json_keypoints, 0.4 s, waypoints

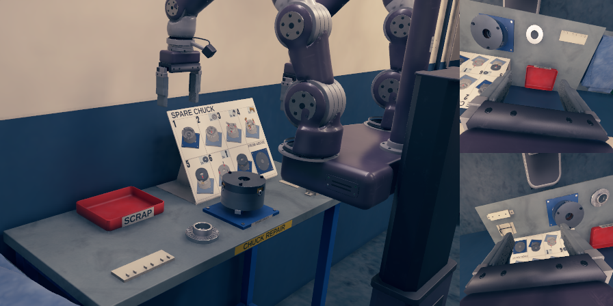R 326 -128 328, 0 0 -100, 0 100 0, 94. L 434 236 359, 0 0 -100, 0 100 0, 94. Base. Camera -486 1050 616, 64 -71 -30, -73 -68 7
{"right": {"points": [326.4, -128.3, 447.5, 326.3, -185.4, 327.6, 325.9, -71.4, 327.5]}, "left": {"points": [433.8, 236.5, 479.5, 433.6, 293.5, 359.5, 433.6, 179.5, 359.5]}, "base": [0.0, 0.0, 0.000]}

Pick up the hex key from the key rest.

{"right": {"points": [337.5, -156.0, 420.4, 347.2, -206.6, 300.4, 327.4, -105.6, 300.4]}, "left": {"points": [433.8, 236.6, 479.5, 433.5, 293.5, 359.5, 433.5, 179.5, 359.5]}}
